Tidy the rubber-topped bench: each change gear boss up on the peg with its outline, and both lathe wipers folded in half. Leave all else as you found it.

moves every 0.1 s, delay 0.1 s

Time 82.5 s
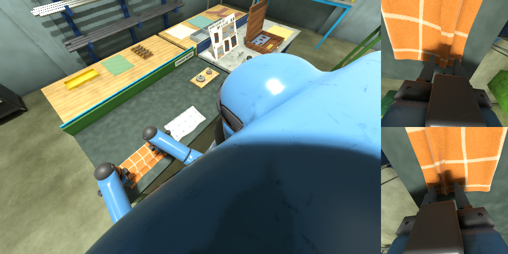C560 R453698322502600498426503567046e522652287 L412699276502600497574497433047e452652211

R501503499 L501503499
R503502499 L502502498
R504501498 L504501497
R505501496 L506501496
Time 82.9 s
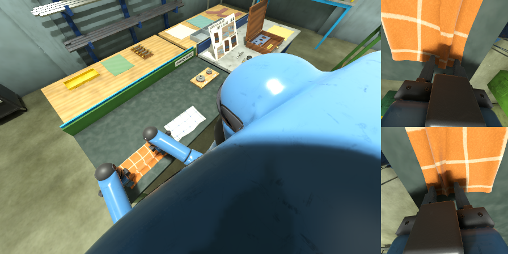C560 R454699322502600498426503567046e522652287 L413700276502600497574497433047e452652210

R506500494 L506501494
R507500494 L506500493
R506500495 L506499494
R506500495 L506499495
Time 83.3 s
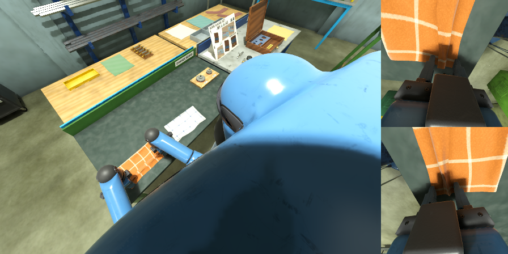C560 R456700320502600498426503567046e525652285 L415700274502600497574497433047e454652207

R506500495 L506499495
R506500495 L506499495
R506499495 L506500495
R506499495 L506500494
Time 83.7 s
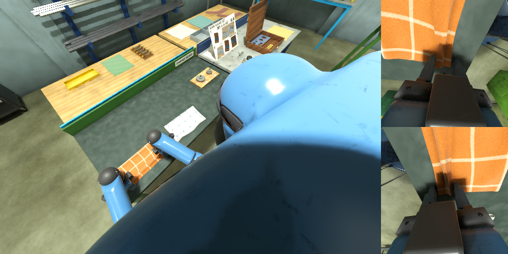C560 R459700318502600498426503567046e528652284 L418700271502600497574497433047e456652204

R505499495 L505500494
R505499495 L505500496
R504500497 L503500498
hold
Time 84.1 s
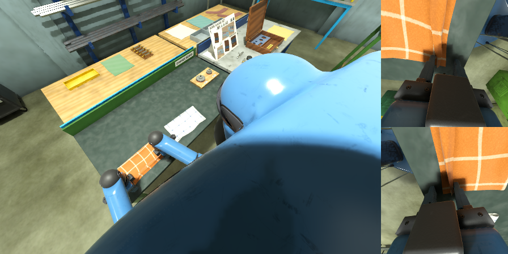C560 R461699316502600498426503567046e531652282 L420700269502600497574497433047e457652202

hold
hold
R501499498 L502498498
R503498496 L504497496
R505499495 L505498495
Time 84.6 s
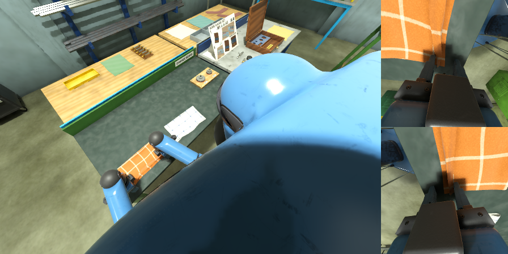C560 R462699315502600498426503567046e532652282 L421699269502600497574497433047e457652201

R506499495 L505499495
R506499494 L505499495
R506500494 L506500495
R506500494 L507500495
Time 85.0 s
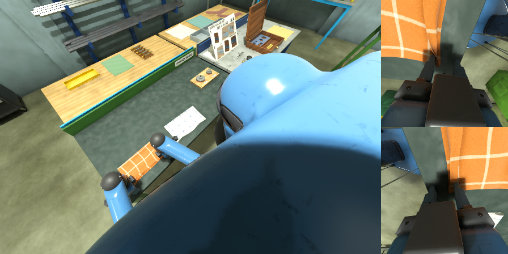C560 R464699313502600498426503567046e534652281 L423699267502600497574497433047e458652199

R505499494 L506499495
R505499494 L506500494
R506499495 L507501494
R505499495 L506500496
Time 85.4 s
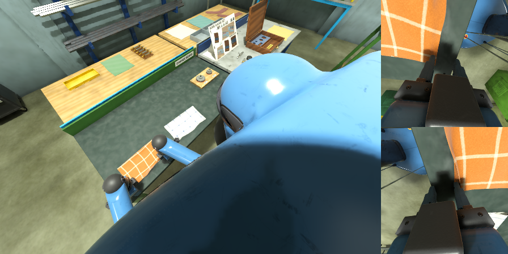C560 R467699310502600498426503567046e537652279 L426699264502600497574497433047e460652196

R504500496 L504500497
R503500498
R501500499
hold
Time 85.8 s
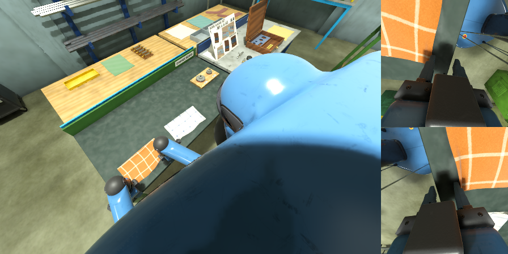C560 R468699309502600498426503567046e540651279 L427699263502600497574497433047e461651194

hold
R500496501 L500496500
R500493501 L500493499
R500489500 L500490498501500500500
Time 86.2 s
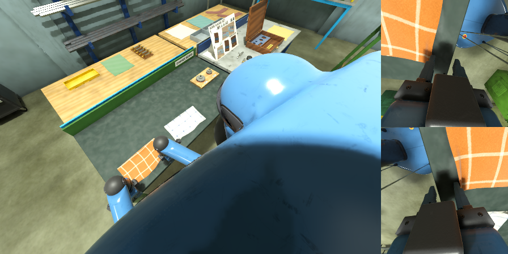C560 R468698309502600498426503567046e540651279 L427698263502600497574497433047e461652194

R501486499501500501500 L501487498501500501500
R501483499503500504500 L501484499503500503500
R501482500505500506540 L500482499505500505540
R502480502506500506540 L499480498506500507540
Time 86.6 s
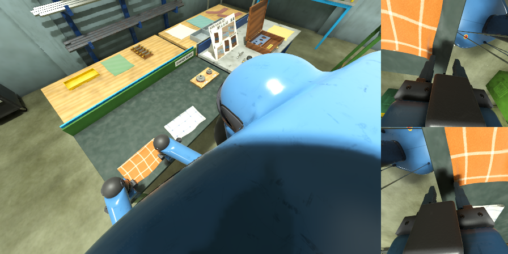C560 R469691308498600502426498567046e541651278 L428692262499600501574502433047e462651192

R503479503507500507540 L498479496507500508540
R505479505507500508540 L497478495507500507540
R508480506507500507540 L496478493507500507526
R509482506506500506533 L496480491507500507500
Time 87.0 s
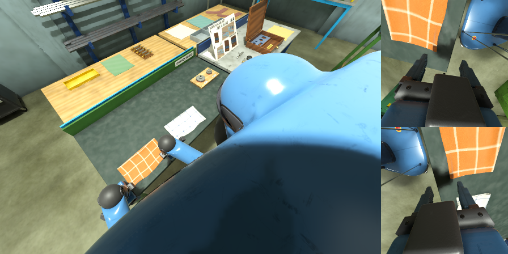C560 R470682310487598512427482566068e547650276 L426682260488599511573517434090e464650186

R510484507506500506500 L496483490506500507500
R510486507505500506500 L496485491505500506500
R509487506504500505500 L496487493504500505500
R507490506504500504500 L496490494503500504500
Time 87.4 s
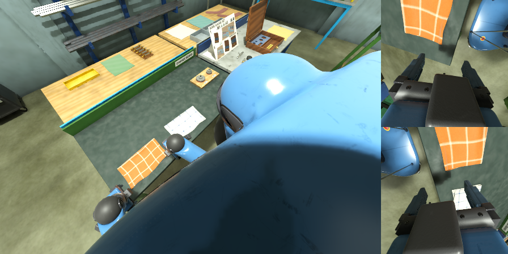C560 R475675313478596520429471564094e555648272 L424675256478595520571530436094e468648178

R505493505503500503500 L497493495503500503500
R503497503 L498497497
L499499499
R500500500
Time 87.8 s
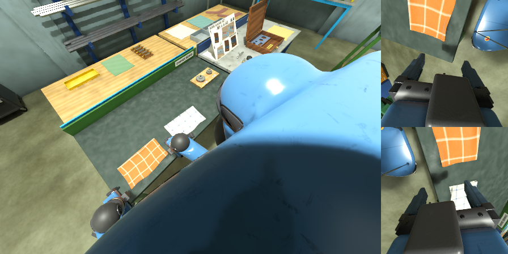C560 R477672315475594523431466563094e558646269 L423672255475594523569534437094e470646174

hold
hold
hold
hold
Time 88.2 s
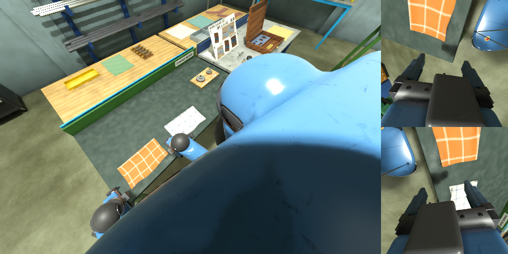C560 R477672315475594523431466563094e558646269 L423672255475594523570534437094e470646174

hold
hold
hold
hold
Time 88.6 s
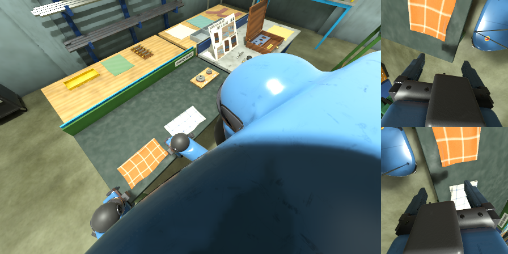C560 R477672315475594523430466563094e558646269 L423672255475594523570534437094e470646174

done
